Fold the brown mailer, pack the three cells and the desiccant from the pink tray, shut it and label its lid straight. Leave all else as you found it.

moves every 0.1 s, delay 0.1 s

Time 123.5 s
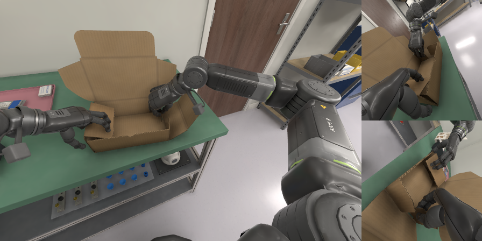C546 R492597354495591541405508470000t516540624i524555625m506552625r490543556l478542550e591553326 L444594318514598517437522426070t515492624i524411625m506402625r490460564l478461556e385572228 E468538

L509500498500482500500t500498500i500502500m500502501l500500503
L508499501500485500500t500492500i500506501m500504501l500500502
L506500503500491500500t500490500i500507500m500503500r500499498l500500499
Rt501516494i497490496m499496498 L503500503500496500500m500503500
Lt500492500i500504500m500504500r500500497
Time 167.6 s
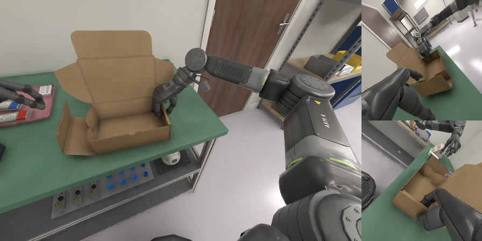C546 R495596350495600498407495465003t516539622i522557624m506557624r490543556l478542551e587551328 L407571313522596515421527445096t515509624i524399626m506397625r490460566l478461560e381558225 E468538

L487549498504498494500
L494554497504497495500e500531482
L501548499504497495500e501527485
L514530504503499496500
Rt501525487i499486494 L525513508502501497500
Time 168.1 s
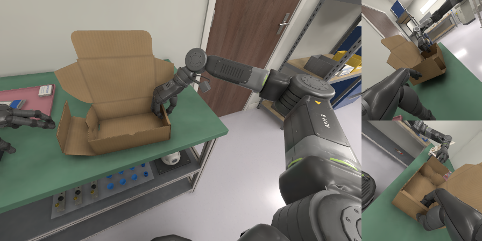C546 R495596350495600498407495465003t516539622i522557624m506557623r490543556l478542551e587551328 L404593313530593522426537444096t515513623i524394624m506394625r490460566l478461560e381571218 E468538

L530496510
L527489509t500497501i500503501m500503500
L525486510501503500500t500494502i500505502
L527486512501506499500t500486504i500509503m500506501r500500498l500500498
L530488515502508497500t500476504i499514503m500511501r500500497l501500497e510497526
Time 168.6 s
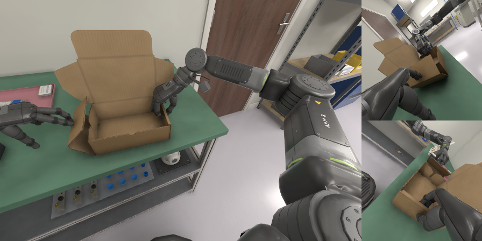C546 R495596350495600498407495465003t516538622i524557624m506557623r490543556l478542551e587551328 L417591318533592523425540447096t515509624i524398625m506397625r490460566l478461560e383574222 E468538

L534490517502510497500t501474503i499514502m500513501e513498529
L536495518502510498500t501473500i499514500m500514499r500500497l501499497e515499531
L537497518501511499500t501481498i500510499m500510499r500500497e518500534
L534498518501512498500t501486496i500509498m500509498l500500498e521498535
L531497516501513498500t499509498i502504498m500508500r500500502l500500502
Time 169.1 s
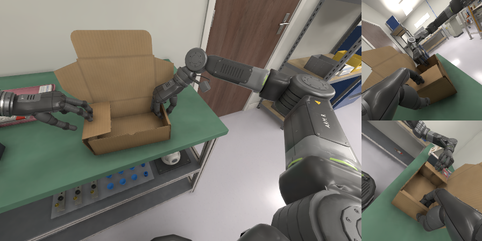C546 R495596350495600498407495465003t516538622i524557624m506557623r490543556l478542551e587551328 L433587327540590518419544461041t516473626i522419627m506415625r490460561l479460555e389573235 E468538

L520497511501510499500t499514499i502502498
Lt499514500r500500503l500500502
L501499500t499508499i500499500r500500502l500500502
Lt500502499r500500502
Lr500500502
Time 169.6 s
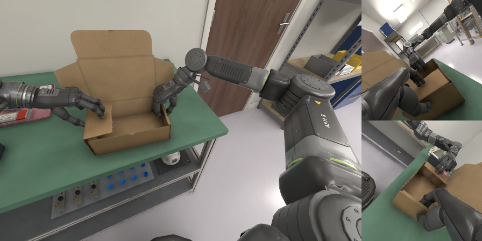C546 R495596350495600498407495465003t516538622i524557624m506557623r490543556l478542551e587551327 L440587330543589515416546471049t515486624i524422625m506422625r490460564l478460558e396572245 E468538

Lt500498500
L502501499499500501500l501501501
L505504500499500504500m500499500
L506507501498500506500
L505509501498500508500
L503510500497500509500
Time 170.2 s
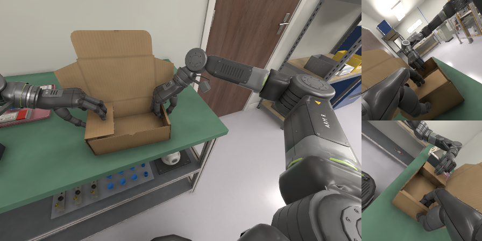C546 R495596350495600498407495465003t516538622i524557624m506557623r490543556l478542551e587551327 L441588331541590514415543470049t515485624i524421625m506421625r490460566l479461560e396572246 E468538

L502510500496500512500t500492499i500504499m500504499r500500499l500500499
L501509499495500513500r500500498l500500498
L500507499495500513500
Ri496485494m499489495 L500505499497500510500t500495500i499503500m500504500r500499498
L500502499499500506500t501496500i499503500l500499499
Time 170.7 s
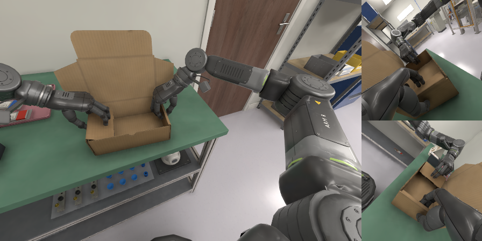C546 R495596350495600498407495465003t516538622i524557624m506557623r490543556l478542551e587551327 L441594331522597507408523468041t515480623i524424624m506424624r490460564l479461558e397567248 E468538

Li500503500m500503500
Lt500496500i500503500m500503500
Lm500503500
Lt500495499i500503500m500503499
Lt501493499i500504500m500504499r500500499l500500499
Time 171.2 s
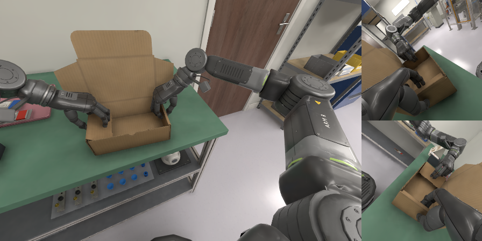C546 R495596350495600498407495465003t515538622i521557624m505557623r490543556l478542551e587551328 L441594331517598506407518468036t515478624i523427625m506427625r490459563l478460557e397566249 E468538

L499499499t501491499i500504500m500505499
L497499499t501490499i500505500
L496500498t501489498i500505499m500504499r500500499l501500499
L497504498t500489498i499507499m500506499
L500508499t500489497i499507498m500506499r500500499
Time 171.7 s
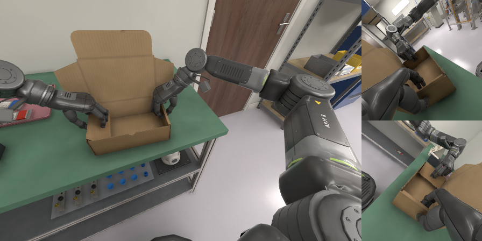C546 R495596350495600498407495464003t515538622i521557624m505557623r490543556l478542551e587551328 L440594330517598506407518468029t515474624i524430625m506431624r490459562l478460556e397566249 E468538

L502510500t501489498i499508499m499507499r500499499l500500499
L503511500t501489497i499507499m499506499r500499499
L504513500499500500500t501487497r500499498l500499498
L504515500t501490497i500503499m500502499r500500499
L505517501t500497499i500499500m500499500r500501501l500500501
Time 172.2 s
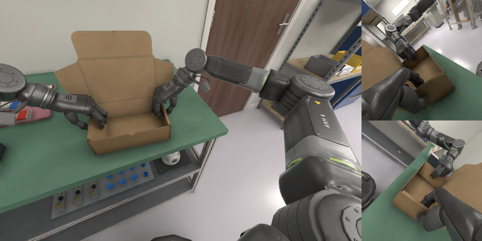C546 R495596350495600498407495465003t515538622i521557624m505557623r490543556l478542551e587551328 L440596331517598507407518468019t515471623i523437624m506437624r490457559l478460554e397568249 E468538

L505518500t500499499i500497500m500497500r500500502e501506500
Lt500499500i500496501m500497501r500501503
L502515499499500500500m500497500r500502504
L501510497502500501500i500499500r500502504
Rt502525489i499485493 L500505496507500502500t500500501i501500501m501500502r500503511l501501505
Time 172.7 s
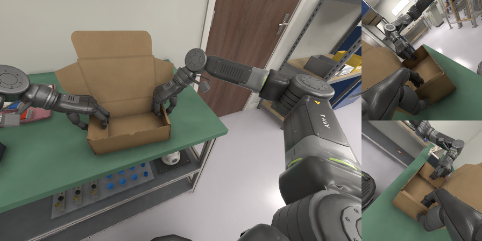C546 R495596351495600498407495465003t515538622i521557624m505557623r490543556l478542551e587551328 L440597332516598508407518468027t515476624i523434625m506435624r490457555l478460555e397567249 E468538

L498501494512500504500t501486497i500505499m500504500r500502510l501501503
L497499493515500505500t502473492i499512497m500510497r500501505l501500500
L497501493515500505500t503466487i498517494m499515493r500499499
L498502494513500504500l501500497
L497502496509500502500t503471488i498517494m499513495r500499497l501500498
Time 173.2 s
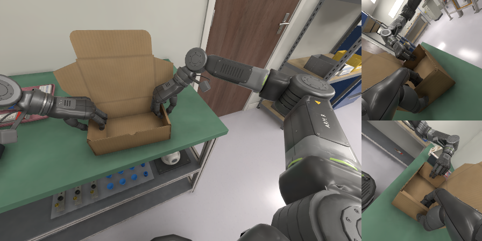C546 R495596350495600498407495465003t515538622i521557624m505557623r490543556l478542551e587551328 L439597330509596527406517471017t516469623i523437625m506438623r490459561l479460557e392570241 E468538

Li498517494m500513495r500499497l500500498
L498500498t503474489i497518493m500514494l500500498
Li497518493m500515493r500499498l500499498
L499500499
L499501499r500499498l500499498
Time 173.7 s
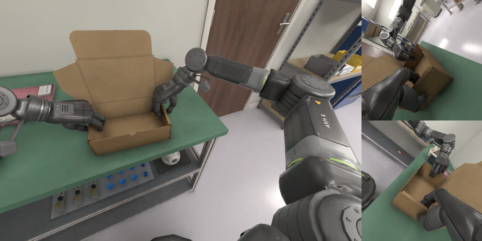C546 R495596350495600498407495465003t515538622i521557624m505557623r490543556l478542551e587551327 L438597329507594534405517472011t516465622i523438624m507439624r490458557l479460554e390572237 E468538

hold
hold
hold
L502499499494498502500t502483494i498512496m499510496l500499499
L504498500489496504500t500495499i499504499m500503499l500499500
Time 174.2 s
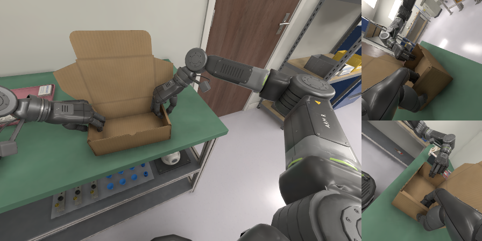C546 R495596350495600498407495465003t515538622i521557624m505557623r490543556l478542551e587551327 L438597329507594534405517472010t516464622i524439624m507440624r490457556l478459552e390572237 E468538

L505498500486496506500t500501500i500499500m500499500l500500501
L504500501488498506500l500501501
L503501501489499507500e510483518
L502502501489499507500
L502502501490498507500
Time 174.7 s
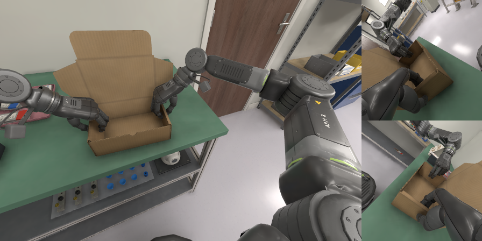C546 R495596350495600498407495465003t515538623i521557624m505557623r490543556l478542551e587551327 L439598329497599516406503466016t515469623i524437625m507438624r490457555l478459552e393565245 E468538

L502503501490499507500t502496499
L502504501490499508500t501502501i500498501m499498501r500503510l501502508
L502505501490499509500t501498500i499500500m499500500l501502507
L502509501490499512500t501492499i499502500m499503500r500501506l501500503
L501512501489499515500t502484496i499506498m500506498r500499499l501499498
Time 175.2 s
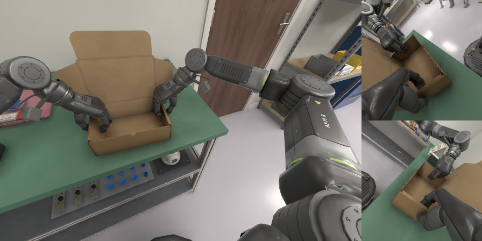C546 R495596350495600498407495465003t514538622i521557624m505557623r490543556l478542551e587551328 L440598330486599501407487465020t515471623i524436625m507437624r490459558l478461556e400558253 E468538

L501510501491500516500t503474491i499511497m500511496r500500497
L501509501493500515500t503468486i499513495m499513494r500500497l501499498
L500507500496500510500i499510496r500500497l501499498
L501505499t503470487i499509497m499511496l500499498
Lt503472488m500511496r500499497l500500498
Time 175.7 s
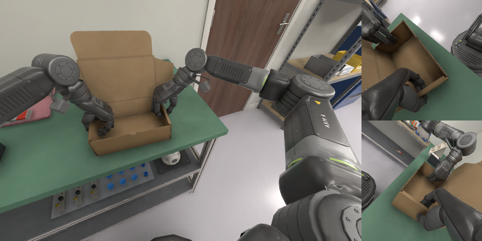C546 R495596350495600498407495465003t514538623i521556624m505557623r490543556l478542551e587551328 L439602330463592486414460468007t515465622i523444623m506442622r490459560l479460555e408554261 E468538

Ll500500498
Ll500499498
L502504499r499499498
hold
Lt502478491i499506498m499508497r500499499l500500499
L502503500500501499500t500492498i499502499m500503499r500500501l500501500
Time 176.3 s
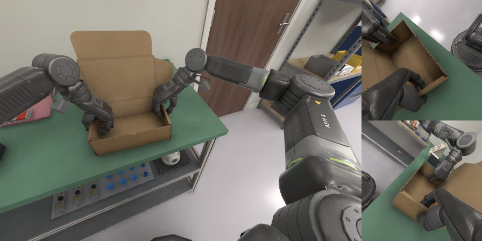C546 R495596350495600498407495465003t514538623i521556624m505557623r490543556l478542551e587551328 L439602330463592486414461468006t515465622i523444623m506443623r490457556l478458552e407554260 E468538

L503500500501501497500t500501500i500499500m500499500r501501501l500500501
L502496499506500492500t500501500i500498500m500498500
L501491498511500488500e479506482
L499489497513501487500
L499490497511501490500
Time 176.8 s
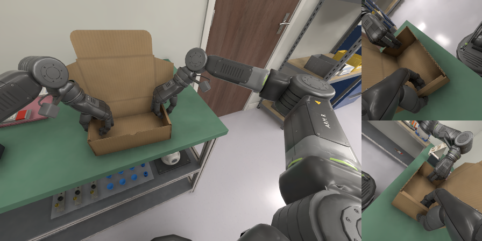C546 R495596350495600498407495465003t514538623i521557624m505557623r490543556l478542551e587551327 L440601329475597495410475465015t515471624i523441623m506441623r491458557l478458552e403556256 E468538

L498492497510501491500t500494498
L497492498511501491500t499492498r500501499
L495493498511501490500t499489497i500502500
L495493498511501491500t498494499i500495502m500496502r499503507l501503507
L495494497511501491500t498490498i500497501m500498501l501502506
